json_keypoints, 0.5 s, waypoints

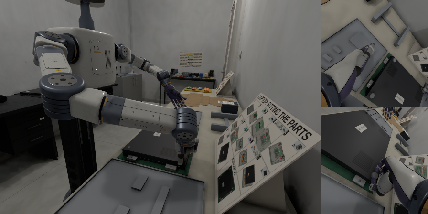R 605 -188 16, 1 2 -100, -6 100 1, 9, tips 17 30 106, 18 64 107, 7 45 63, -10 42 56, -22 41 51. L 465 256 110, 30 -81 -50, -54 -58 61, 30, tips 56 -104 74, 27 -143 97, 4 -154 102, -18 -145 97, -40 -123 85. Base. Camera 688 -690 380, -31 90 -30, 94 33 3
{"right": {"points": [603.2, -190.2, 135.5, 605.6, -202.8, 15.3, 604.0, -173.9, 15.7], "thumb": [16.7, 30.4, 105.8], "index": [17.7, 63.8, 107.4], "middle": [6.7, 44.9, 62.8], "ring": [-10.4, 42.2, 56.1], "little": [-21.5, 41.3, 50.9]}, "left": {"points": [429.5, 353.8, 170.9, 452.0, 242.1, 125.6, 478.5, 270.8, 95.2], "thumb": [55.9, -104.0, 74.1], "index": [26.8, -143.4, 97.1], "middle": [4.3, -153.7, 101.7], "ring": [-17.7, -145.0, 97.4], "little": [-39.7, -122.9, 85.3]}, "base": [0.0, 0.0, 0.000]}

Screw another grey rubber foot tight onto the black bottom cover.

{"right": {"points": [603.2, -190.2, 135.5, 605.8, -206.0, 15.3, 603.8, -170.7, 15.8], "thumb": [16.5, 26.3, 107.1], "index": [17.8, 67.8, 106.7], "middle": [6.7, 44.9, 63.8], "ring": [-10.4, 42.2, 57.1], "little": [-21.1, 41.3, 50.9]}, "left": {"points": [429.7, 353.7, 170.8, 452.1, 242.1, 125.6, 478.7, 270.7, 95.2], "thumb": [56.7, -104.0, 73.8], "index": [26.9, -143.4, 97.2], "middle": [4.3, -152.8, 102.6], "ring": [-17.6, -144.7, 97.7], "little": [-39.7, -122.5, 85.3]}}
